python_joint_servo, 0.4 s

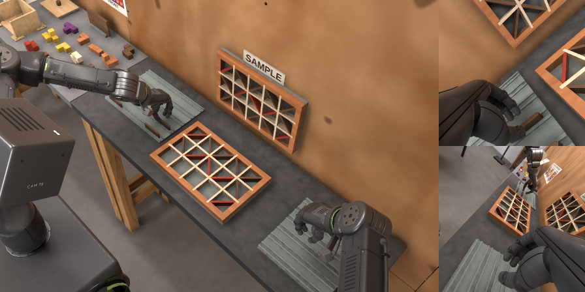R joints 96 64 -97 95 123 -65 -57, 500 -252 131, 0 0 -100, 17 99 0, 14, tips 13 26 104, 20 53 105, 5 53 105, -9 33 55, -17 33 50. L joints 104 65 -122 107 56 -46 61, 546 313 47, 0 -1 -100, -100 -3 0, 15, tips 13 -26 105, 20 -53 105, 5 -53 105, -8 -34 56, -18 -33 50. Torso joints 704. Base. Camera 41 -435 995, 45 45 -78, 71 -70 0
right.servo_j([1.673, 1.124, -1.692, 1.665, 2.141, -1.139, -0.989])
right.gripper.move(0.014)
right.move_thumb(0.013, 0.026, 0.104)
right.move_index(0.020, 0.053, 0.105)
right.move_middle(0.005, 0.053, 0.105)
right.move_ring(-0.009, 0.033, 0.055)
right.move_little(-0.017, 0.033, 0.050)
left.servo_j([1.820, 1.138, -2.137, 1.874, 0.978, -0.800, 1.072])
left.gripper.move(0.015)
left.move_thumb(0.013, -0.026, 0.105)
left.move_index(0.020, -0.053, 0.105)
left.move_middle(0.005, -0.053, 0.105)
left.move_ring(-0.008, -0.034, 0.056)
left.move_little(-0.018, -0.033, 0.050)
torso.move(0.704)
base.move(0.000, 0.000, 0.000)

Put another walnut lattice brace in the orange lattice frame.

right.move_index(0.019, 0.052, 0.105)
right.move_little(-0.018, 0.033, 0.050)
left.servo_j([1.814, 1.141, -2.139, 1.867, 0.976, -0.787, 1.061])
left.move_index(0.020, -0.052, 0.105)
left.move_middle(0.005, -0.054, 0.105)
left.move_ring(-0.008, -0.034, 0.055)
